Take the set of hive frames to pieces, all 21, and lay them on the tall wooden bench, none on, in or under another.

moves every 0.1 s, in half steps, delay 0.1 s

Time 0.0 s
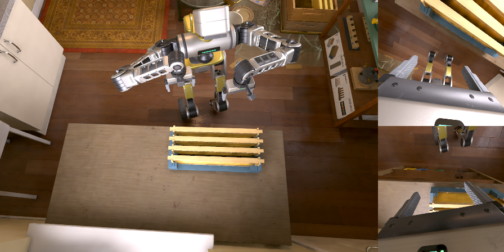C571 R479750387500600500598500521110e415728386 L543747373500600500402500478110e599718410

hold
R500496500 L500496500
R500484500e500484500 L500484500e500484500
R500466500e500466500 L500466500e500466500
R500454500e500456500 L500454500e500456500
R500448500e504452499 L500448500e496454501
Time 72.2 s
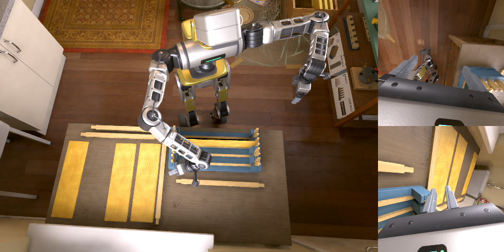C571 R467786290431571486438432461022e449721335 L619764385500600500478500403110e639723452

R563462516517472484500
R564464518516472482500
R561468523516472482500
R560474527514472482500
R558482529514472482500
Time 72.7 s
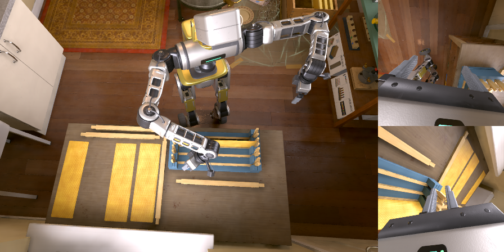C571 R484776296449584481443450435022e449714336 L619764385500600500478500403110e639723452

R555486534517472484500
R552490539517472484500
R549496544516472482500
R546500547516472482500e492496502
R546506549516472482500
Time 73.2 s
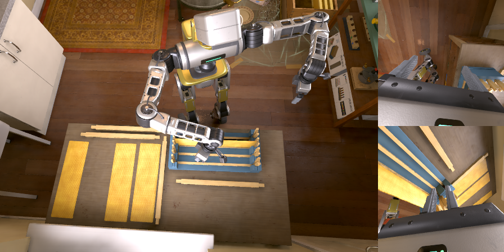C571 R499773306469593483457470415022e448712337 L619764385500600500478500403110e639723452

R547508551516472482500
R544512553516472482500
R544510553516472482500
R546508555517472484500
R545506553515472484500
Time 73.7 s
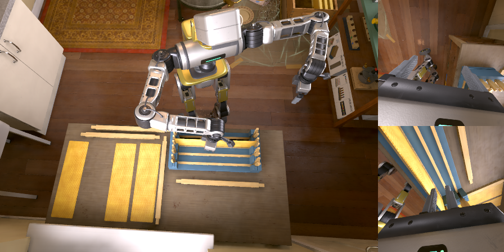C571 R511776321489599492479490403022e447714336 L619764385500600500478500403110e639723452

R539506544513476485500
R529506536511482487500
R515502519506490492500
hold
hold
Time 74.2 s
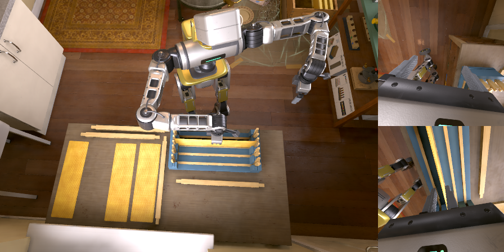C571 R519777330500600500495500400022e448718336 L619764385500600500478500403110e639723452

R500522502
R500544502
R502550500
R501544498
R500530500
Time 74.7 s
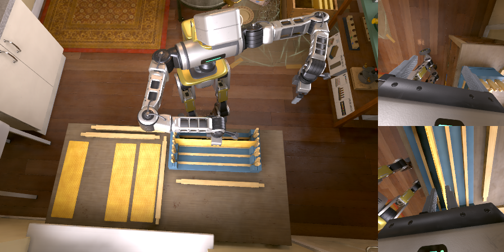C571 R520785330500600500495500400022e448721335 L619764385500600500478500403110e639723452

R499516502
R500506500
hold
hold
R500500500500500500478
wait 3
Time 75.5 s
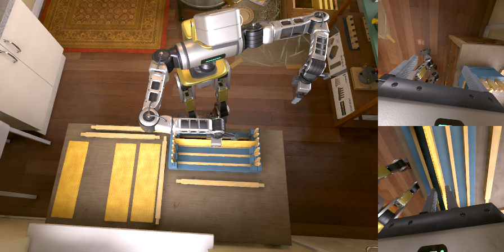C571 R520789330500600500495500400022e448724335 L619764385500600500478500403110e639723452

hold
hold
R500496500
R500472502
R500444502e497468503
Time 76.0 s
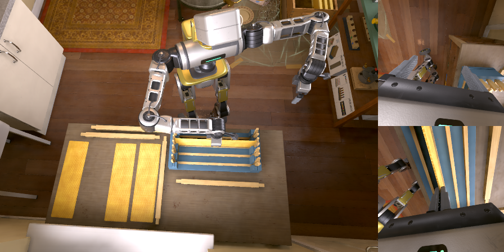C571 R520788330500600500495500400002e448723335 L619764385500600500478500403110e639723452

R500418500e501452506
R502402500
R502394501
R500394502
R500404498
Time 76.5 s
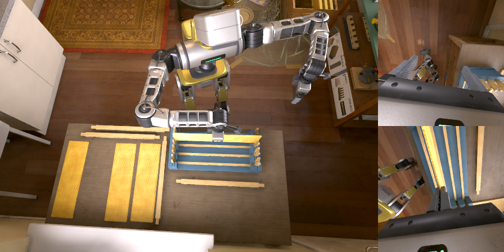C571 R520763331500600500495500400002e448712337 L619764385500600500478500402110e639724452

R500420498
R500454498
R500486500
hold
hold
R468498479495508505500
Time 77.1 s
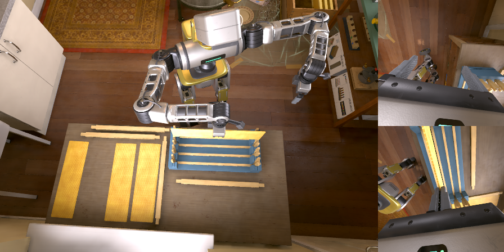C571 R520749330500600500495500400002e449705339 L619764385500600500478500403110e639723452

R433496458491518513500
R412496449487524515500
R407496448485526516500
R405498447485528516500e451490518
R403500445486528518500e453476526
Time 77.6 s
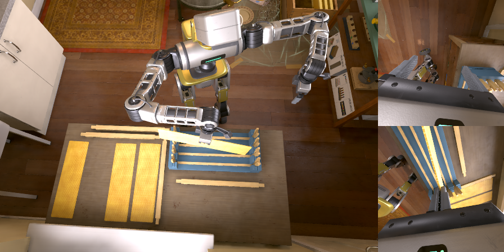C571 R502748320489599492479490403002e439704341 L619764385500600500478500403110e639723452

R402504449486528518500e457482525
R401510454483526516500
R400516458483526516500
R399522464486526518500
R400530470486526518500
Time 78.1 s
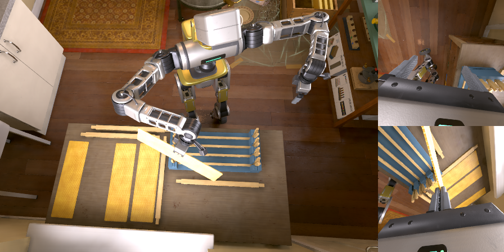C571 R475751306471594483457471414002e426703347 L619764385500600500478500403110e639723452

R401536474485526516500
R400542478487526515500
R401546482487524515500e463524519
R404546484487524515500e466520520
R407544487487524515500e470520520
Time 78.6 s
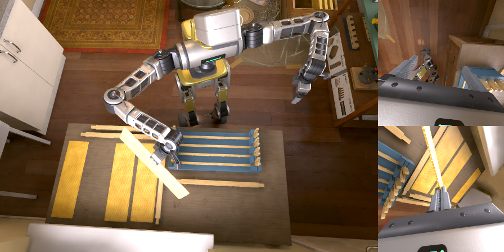C571 R447761299452586481444454431002e415710352 L619764385500600500478500403110e639723452

R407546487487524515500e473526517
R404546486487524515500e475536514
R407546487485524516500e479532513
R409546491485522516500e486522510
R407546491487522515500
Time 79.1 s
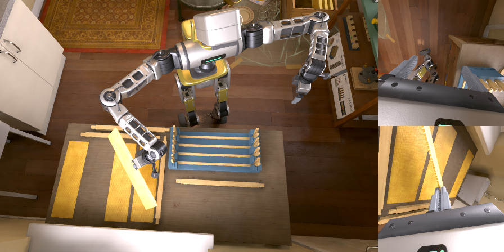C571 R421774296437576484438438453002e408718356 L619764385500600500478500403110e639723452

R405548490487524513500
R407550487487524513500
R407548487487524515500
R407546487487524515500
R407546487485522516500
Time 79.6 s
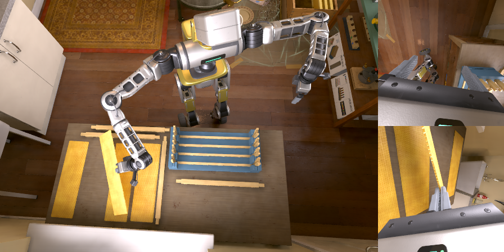C571 R394788293424564492439425475002e406724356 L619764385500600500478500403110e639723452

R407544487485522516500e519544483 Le500500502
R408544487487522513500
R417546489489520513500
R432546491490518511500
R464546494493510506500
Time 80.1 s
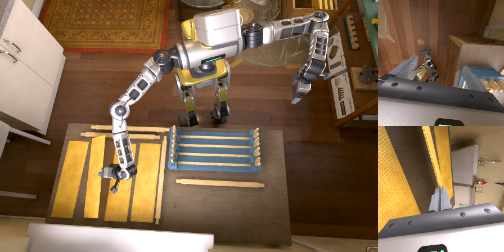C571 R368801290415552502448415498002e413736351 L619764385500600500478500403110e639723452

R490542494
R503528495
R503514497500500500540
R502504500500500500540
R502500500500500500540
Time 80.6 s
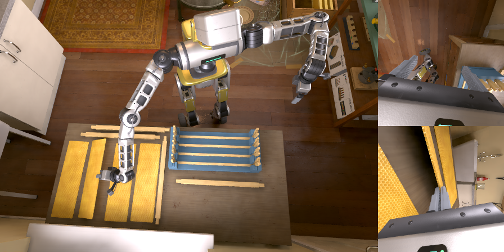C571 R363810289414550505450414502010e421745347 L619764385500600500478500403110e639723452

R502500500500500500524
hold
hold
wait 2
R510512500
R520520497
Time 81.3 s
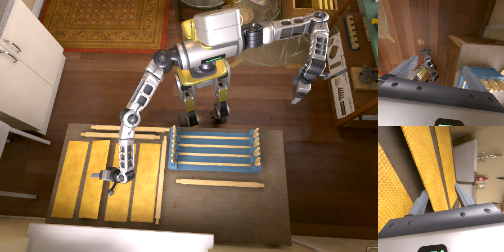C571 R363810288414550505450414502065e421745347 L619764385500600500478500403110e639723452

R530502497
R538474497
R548448501499502494500
R557432505499500488500
R573436513499500478500
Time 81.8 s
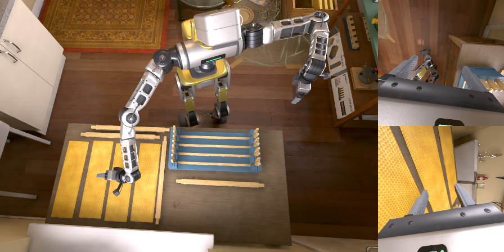C571 R373806288415552505448414503065e419740347 L619764385500600500478500403110e639723452

R589448518499500471465
R598454522499502469500
R601456525500502467500
R599456526500500465500
R598460524498500466500
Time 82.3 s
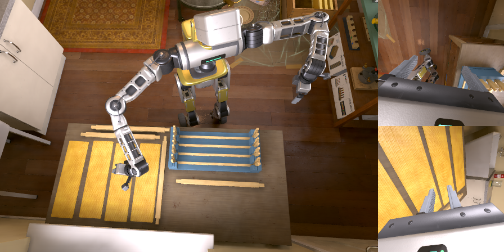C571 R397791293430572504428430504030e409728354 L619764385500600500478500402110e639723452

R602464523498502467500
R606466522500502467500e500478502
R606468522500500465500
R608470522500500465500
R610478521499500463500
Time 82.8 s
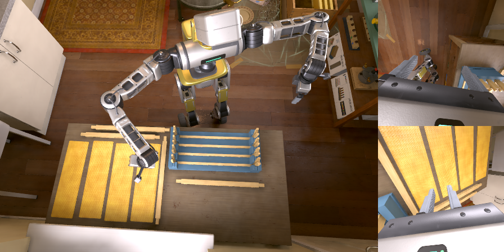C571 R425781299456590502410456505030e407723356 L619764385500600500478500403110e639723452

R612482523499500463500
R613484525499500463500
R611486525499500463500
R593490521500500467500
R574496515500502475500
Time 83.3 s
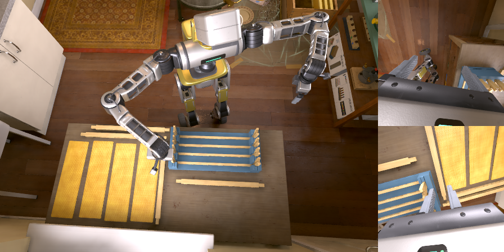C571 R455775306488599500401488505030e409722354 L619764385500600500478500403110e639723452

R541500509501502485500
R513500503
hold
hold
R501532498e500500500
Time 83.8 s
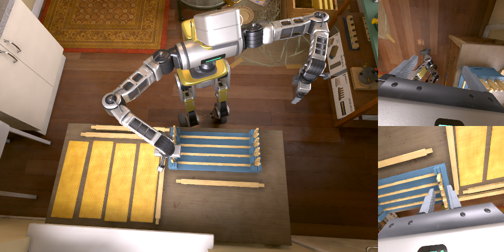C571 R465775308500600501400500505030e409723353 L619764385500600500478500403110e639723452

R501560496e501510498
R499564496
R500556500
R500538502498498500500
R500518500
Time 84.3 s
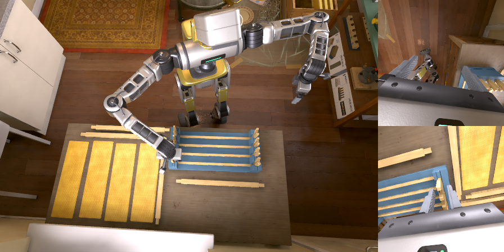C571 R465788307500600501400500505030e410726353 L619764385500600500478500403110e639723452

R500506500500500500500
R500502500
hold
R500500500500500500470
hold
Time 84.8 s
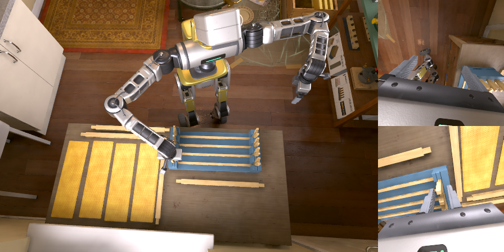C571 R465790308500600500400500505030e410726353 L619764385500600500478500403110e639723452

hold
hold
R498496500
R498476500
R498452500
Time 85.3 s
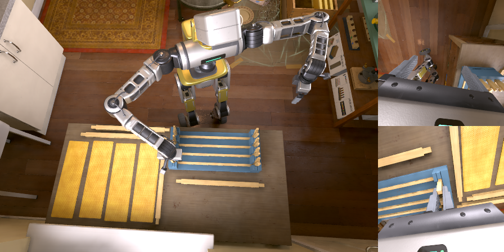C571 R465789308500600500400500505010e410726353 L619764385500600500478500402110e639723452

R498432500
R498418499
R498418499
R498430499
R500458500
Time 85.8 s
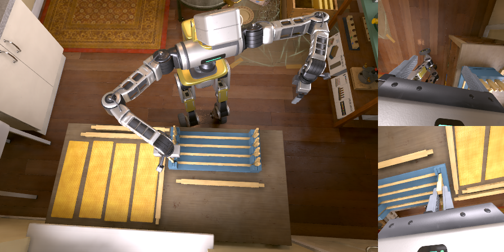C571 R465770307500600500400500505010e410721354 L619764385500600500478500403110e639723452

hold
hold
hold
R517492475495490505500
R534480451490480511500e546480467
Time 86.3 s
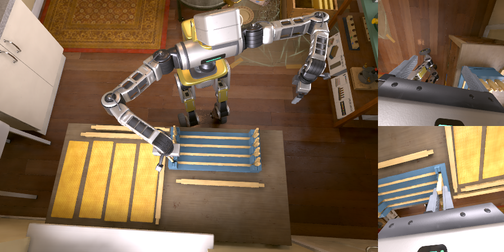C571 R465766307499600500400499504010e410720353 L619764385500600500478500403110e639723452

R544474436487474515500e561472461
R545474432483472516500
R545474432483472516500
R543478432483472516500
R542486435483470516500
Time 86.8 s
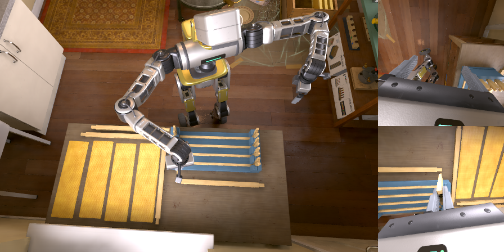C571 R477759289487598486403484480010e427714343 L619764385500600500478500403110e639723452

R541494441483470516500
R540506445483470516500
R537516450483470516500
R536524454483470516500
R535530459483470516500
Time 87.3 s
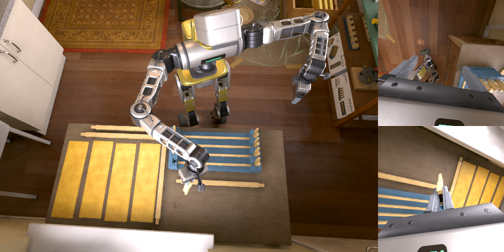C571 R488760274479592467416465458010e443713338 L619764385500600500478500403110e639723452

R536540463483470516500
R537548465483470516500
R537548466485470516500
R537548466485470516500
R537550466483470516500
